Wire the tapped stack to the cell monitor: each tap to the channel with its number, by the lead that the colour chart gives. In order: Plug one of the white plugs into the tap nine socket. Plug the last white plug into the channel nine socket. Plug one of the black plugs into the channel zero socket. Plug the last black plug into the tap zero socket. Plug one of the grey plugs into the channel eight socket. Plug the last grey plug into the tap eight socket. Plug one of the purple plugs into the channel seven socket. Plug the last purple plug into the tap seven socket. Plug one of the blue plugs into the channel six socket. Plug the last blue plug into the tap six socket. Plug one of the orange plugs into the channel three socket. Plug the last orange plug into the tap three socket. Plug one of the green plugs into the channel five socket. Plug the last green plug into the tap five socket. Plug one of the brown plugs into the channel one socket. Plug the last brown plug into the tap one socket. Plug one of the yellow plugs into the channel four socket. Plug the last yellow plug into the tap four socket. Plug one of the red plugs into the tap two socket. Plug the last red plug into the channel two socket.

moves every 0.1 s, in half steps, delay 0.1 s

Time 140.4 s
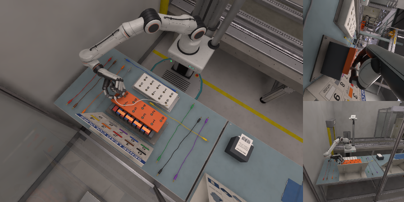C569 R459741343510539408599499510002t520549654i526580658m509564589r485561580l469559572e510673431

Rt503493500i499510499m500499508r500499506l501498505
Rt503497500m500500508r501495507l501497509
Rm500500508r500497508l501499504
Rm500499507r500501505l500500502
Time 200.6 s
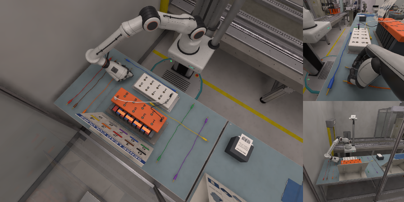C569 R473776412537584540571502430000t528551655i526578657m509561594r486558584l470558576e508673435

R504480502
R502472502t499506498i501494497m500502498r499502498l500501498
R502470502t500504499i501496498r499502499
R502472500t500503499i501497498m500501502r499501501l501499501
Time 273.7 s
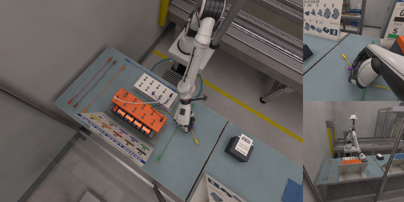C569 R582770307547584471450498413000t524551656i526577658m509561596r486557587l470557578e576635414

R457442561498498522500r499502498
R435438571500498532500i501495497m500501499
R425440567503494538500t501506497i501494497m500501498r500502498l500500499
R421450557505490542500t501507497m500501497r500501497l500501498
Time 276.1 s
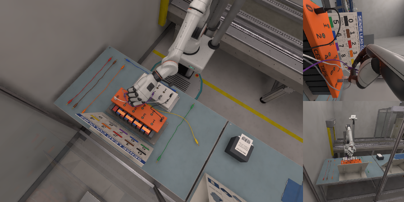C569 R480724339423564505474476406000t524551655i526578658m509564589r486561580l469559572e574625441

R468502476528500516500
R478506480524498510500
R486508488516498506500
R492510492510500504500
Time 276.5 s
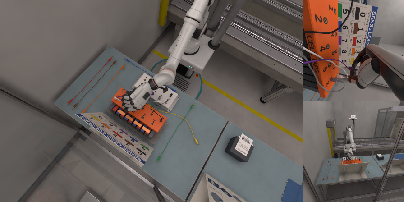C569 R472725335417552518475494403000t524551655i526578658m509564589r486561580l469559572e570628431

hold
R500500500t500506497i501494497
Rt500504498i501496498m500500501r499499501l501500501
Rm500499503r500499502l501499502
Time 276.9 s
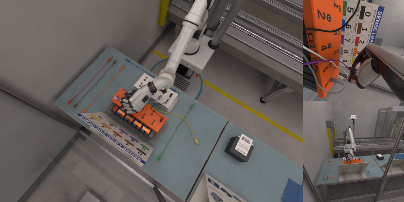C569 R471726333416550521475498403000t524551655i526578658m509564589r486561580l469559572e569629428

Rm500499504r500499503l501499503
Rr500499503
R502500502
R502508502
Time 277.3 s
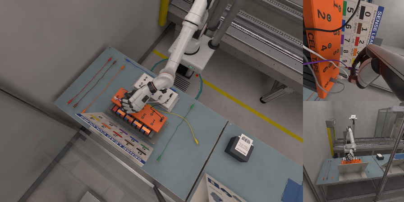C569 R471726333416550520475498403000t524551655i526578658m509563593r486560583l469558575e569629428

R500514502m500500502l501499501
R500512502
hold
hold
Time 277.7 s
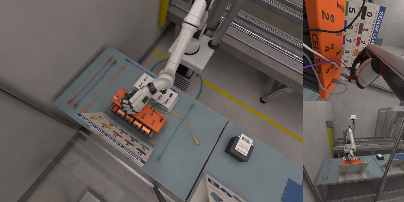C569 R471729333416550520475498403000t524551655i526578658m510563595r486559584l470557576e568630427

hold
hold
R500500504498500496500t501507497i501493496
R502504506496500492500t501509496i502491495m500500498r500500499l500501499
R502510508492500488500t501510495i502490494m500501496r500501497l500501498
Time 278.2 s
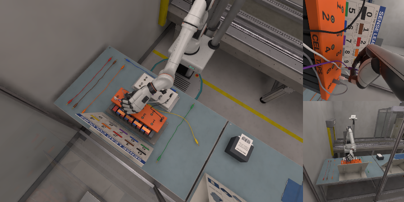C569 R471729333417552520475498403000t524551655i526578658m510563595r486559584l470557576e568630427

R502516508488500486500l500501497
R500518506492500490500m500501497r500501497
R500516504l500501498
R500514502
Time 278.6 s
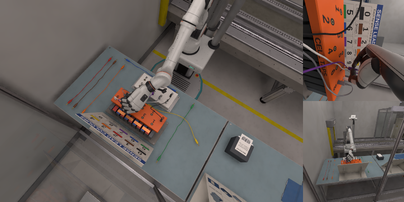C569 R471733334421559517475494403000t524551655i527578658m510564590r486560580l469559573e567630428

R500510502
R500508502
R502506502
R502504502
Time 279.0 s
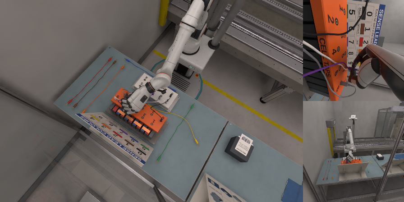C569 R471736334421559517475494403000t524551655i527578658m510564590r486560580l469559572e566630427

Rt501511495m500500499r499501499
Rt502513494i502488493
Rt502515493i502486492
R500502504t502517491i503484490
R500506504t503519490i504482489
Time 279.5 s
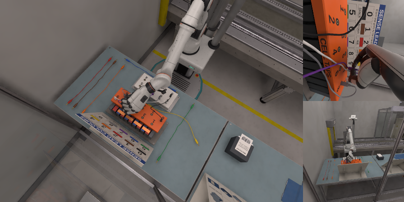C569 R471736334421559517475494403000t524551655i526578658m510564589r485561579l468559572e566630427

R502512504t503520490i504481488
R502518504
R502520504
R502520504
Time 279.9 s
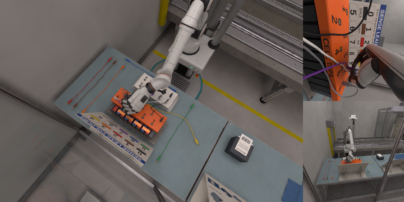C569 R471738334421559517475494403000t524551655i526578658m510564589r485561579l468559572e566631426

R502522504
R502524504
R502526504
hold
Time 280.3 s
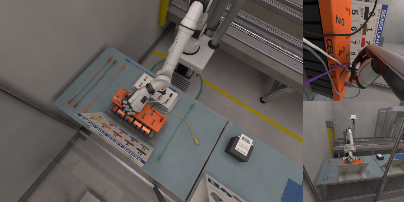C569 R471739334421559516475494403000t521552655i526578658m510564589r485561579l468559572e565632425

hold
hold
hold
R502506506
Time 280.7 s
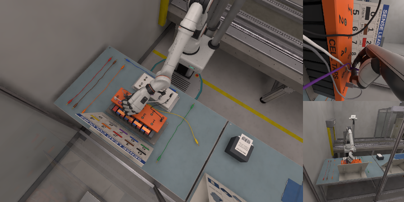C569 R471741334421559516475494403000t521552655i526578658m510564589r485561579l468559572e565632424

R502500506t505512494i502488492m500499503r500499502l501499502
R502500504t504500497i500502496m499499508r500499506l501498505
Rt503491500i498511498m499497512r501495510l502496508
R504500502t502489501i498512499m500499508r500497510l501497509
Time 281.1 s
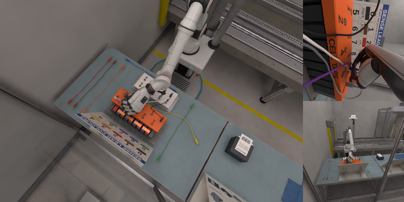C569 R471741334421559517475494403000t522552654i526579657m509563593r485560582l469558575e565632424

Rt501489502i498510501r500499507
Rt501494501i499503501m500500503r500500503l500500504
Rm500500503r500500502
Ri500499500m500500503
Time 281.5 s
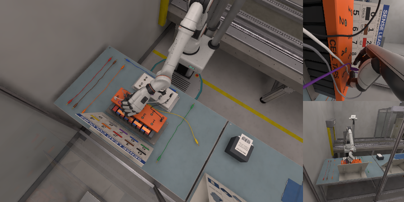C569 R472741334421559517475494403015t524540655i524591657m509562601r486557592l469555584e565632424

Rm500501503
Rt501501500
hold
Rt500502500
R500490504
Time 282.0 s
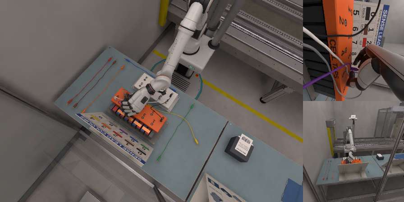C569 R472741334421559517475494403015t525540655i524591657m509562606r486557594l469555585e565632424

R496482504t500502500
R494474504t500502499
R494472504
R496478504
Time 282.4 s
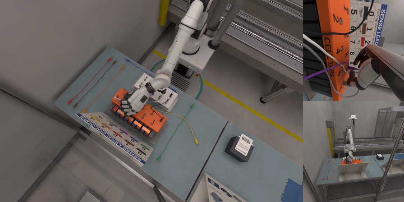C569 R471736335421559517475494403012t525543654i524591657m509562606r486557594l469555585e566630427

R496486504
R498490502
R500494502
hold
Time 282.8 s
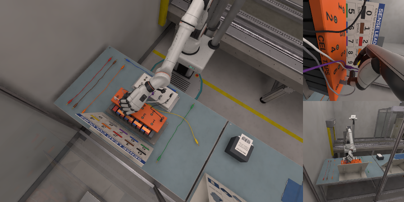C569 R470735335421559517475494403012t525543654i524591657m509562606r486557594l469555585e566630428

hold
Rt500504501i501495500
hold
Rt500503500i501495500
Rt500503500i501495500
Ri500495500
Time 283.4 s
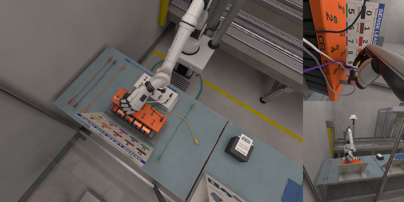C569 R470735335421559517475494403006t525547655i525586657m509562606r486557594l469555585e567630428

Rt500503500i500495500
Rt500504500i500495500
Rt500504500i501495500
Rt500504500i501494500
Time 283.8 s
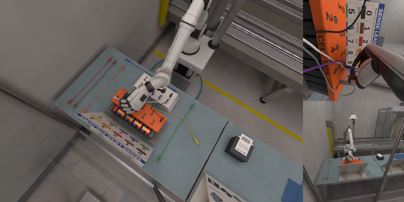C569 R470735335421559517475494403000t525550655i526580657m509562606r486557594l469555585e567630428

Rt500504500i500498500
Rt500500499
Rt501506496i501493495m500500498r500500498l501501498
Rt502512493i503486491m500499495r500500496l501501496
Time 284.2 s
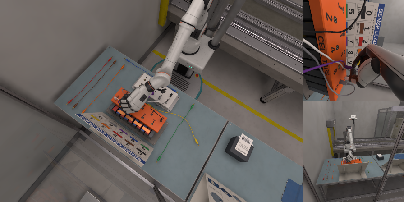C569 R470735335421559517475494403000t524553655i526578658m509562606r486557594l469555585e567630428

Rt503517491i504482489r500500496
Rt502517491m500500495r500500496l501501496
Rt502518491i504481489m500500495r500500496l501501496
Rr500501496
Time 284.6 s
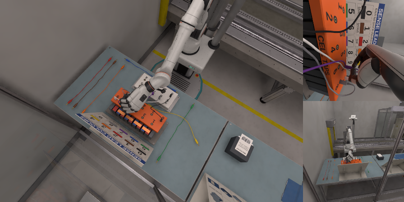C569 R470735335421559517475494403000t525553654i526577658m509562600r486557589l470556580e567630428

Ri504481488m500500496r500501496l500501497
Rt502519491m500500496r500501496l500501497
R500500502
R500504502m500500496r500501497l500501497
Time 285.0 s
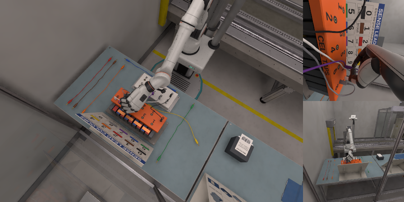C569 R470734335421559517475494403000t525554655i526578658m510562594r486558583l470558575e567630428

R500508502
R500512504i504480487m500501497r499502498l500501498
R500516504
R500518504t503518490m500502499r499502499
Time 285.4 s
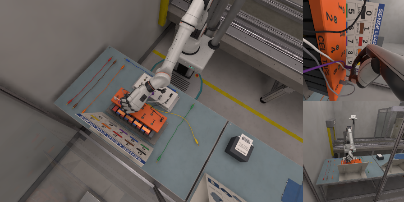C569 R470735335421559516475494403000t523554655i526578659m510562590r486559580l469559573e566630427

R502520502
R502520504
R502522504
hold
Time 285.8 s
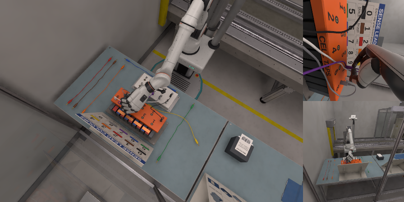C569 R470735335421558516475493403000t522554654i526578658m510564589r485560580l469559572e566630427

hold
hold
R500510504t505516492i504483489m500500501l500500501
R502502504t504505497i502494494m500500503r500500504l501499502
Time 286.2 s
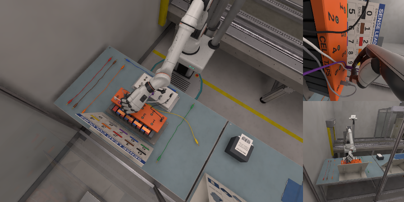C569 R470736334421559516475493403000t522554654i526578658m510564589r485560580l469559572e566630427

R502500504t503492501i500508498m499499508r500497512l501498506
Rt502488502i499513498m499498509r500499508l501498506
Rt501488500i498514500m500499506r500499504
Rt500494499i499507500m500500503r500500503l500499502
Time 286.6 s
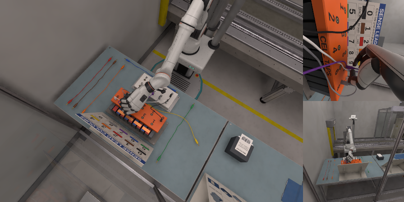C569 R471736335421559517475494403011t525543656i525590656m509562599r486559589l469557579e566630427

Rt500499499i500501501m500500507r500500503l500500502
Rr500500503l500500502
Ri500499500m500500503r500499502l501500502
Rm500500501l501500502
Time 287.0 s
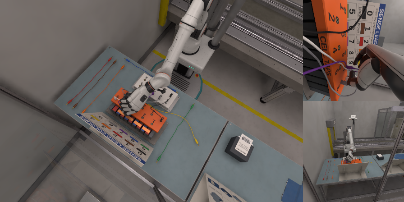C569 R471736335421559517475494403013t524542655i525591657m509562605r486558593l469557581e566630427

Rr500499501l501500502
Rl500499502
Rt500502500i500497500
R498498500t500505500i500495500l501499501
R494498498
Rt500501499i500499499
R498500500t500505497i501494497m500500497r500501497l500500498
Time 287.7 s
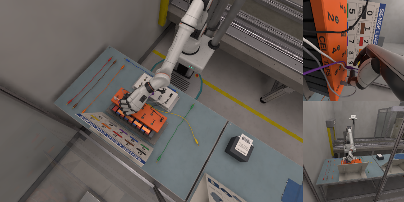C569 R470736334421559517475494403007t525546655i525587657m509562605r486557594l470555584e566631427

R500502502t500498500i500499500m500500501r500500499l500500501
R502506502t501503499i501495499m500500499r500500498l500500499
R502510502t500499502i500502502m500500502r500500501l500500501
R500514502t500503500i500498500m500501500r500501500l501500500
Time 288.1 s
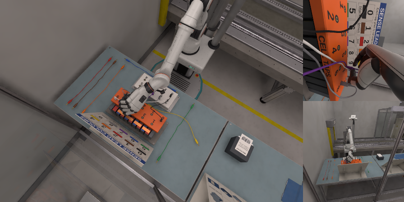C569 R470736334421559517475494403005t525547653i526584656m509561605r486557593l470555584e566631426

R500512502t499500501i499502501m500500501r500500502l500500501
R500510502r500500501
R500506502
R500506502t501500501
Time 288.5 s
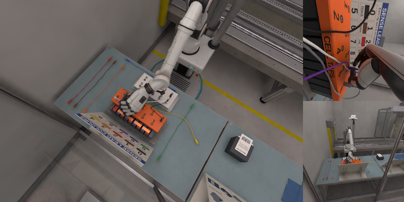C569 R470739334421559517475494403004t524548654i525585656m509561605r486557594l469555584e565632425

Rl501500500
hold
hold
Rt501501499i501495500
hold
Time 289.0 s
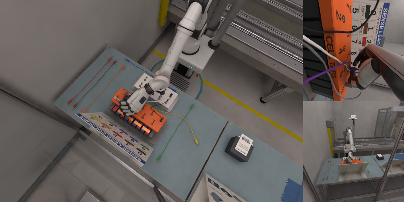C569 R470740334421559517475494403005t524547655i525585656m509561605r486557594l470555585e564632424

Ri500495500
Ri500495500
Ri500495500
Ri501495500
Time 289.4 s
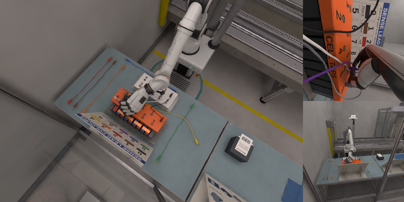C569 R470740334421559517475494403002t524547655i526580657m509561605r486557594l470555585e564632424

Rt500504499i500498499
Rt501507498i501496497m500501497r500500497l500500497
Rt501509497i501494496m500499495r500500496l501500496
Rm500500495r500500496l501501496
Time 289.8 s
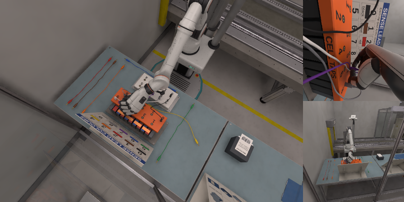C569 R470740334421559517475494403000t524548655i526578657m509562604r486557593l470556584e564632424

Rm500500495r500500496l501501496
Rm500500495r500500496l501501496
Rm500500496r500501496
Rm500500496r500501496l500501497
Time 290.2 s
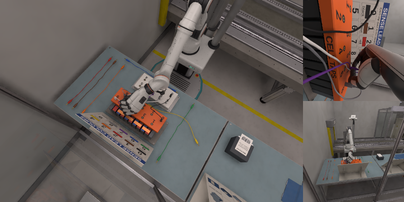C569 R470740334421559517475494403000t524549655i526578657m509562597r486557587l470557578e564632424

Rm500500496r500501496l500501497
Rm500500496r499501496l500501497
hold
R502498502m500502498r499502498l500501498
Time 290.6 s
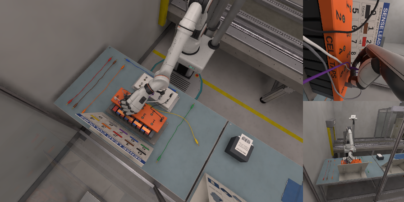C569 R470740334421559517475494403000t524549655i526578657m510562591r486558581l470558574e564632424

hold
hold
R502498502t502512495i502489494r500501500l500500501
R502496502t502518492i503484491m500500501
R502494502t503519491i504483490
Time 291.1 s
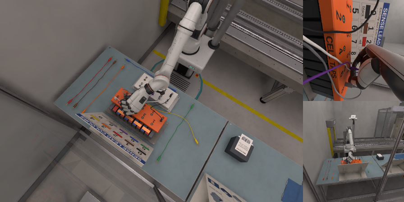C569 R470740334421559517475494403000t524550655i526578657m510563590r486560581l469559573e564632424

R502490502m500500499r500501499l501500499
R502486502i504483490
R502484500
R502484500i504482490
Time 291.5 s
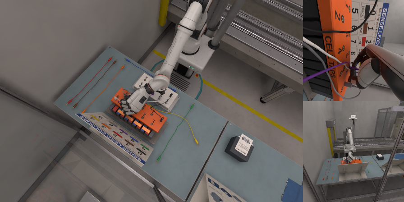C569 R470739334421559517475494403000t524550655i526577657m510563589r486561580l469559573e565632425

R500486502
R500486502
R502488504
R500488502
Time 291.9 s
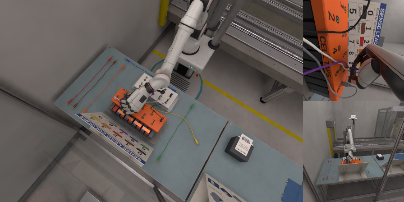C569 R470736334421559517475494403000t524550655i526577657m510563589r486561580l469559572e566631426

R500486502
R500482502
R502476504
R502472504
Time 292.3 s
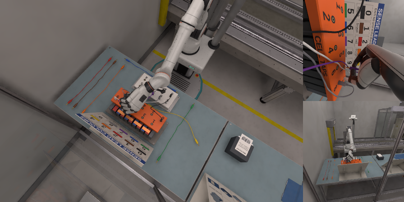C569 R470733334421559517475494403000t524550655i526577657m510563589r486561580l469559572e566630427

R500472502
R500474502
R500476502
R500484502
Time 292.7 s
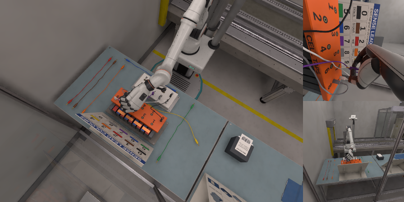C569 R470728334421559517475494403000t524550655i526577657m510563589r486561580l469559572e568629430

hold
R500498502
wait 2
R500488500
R498476498
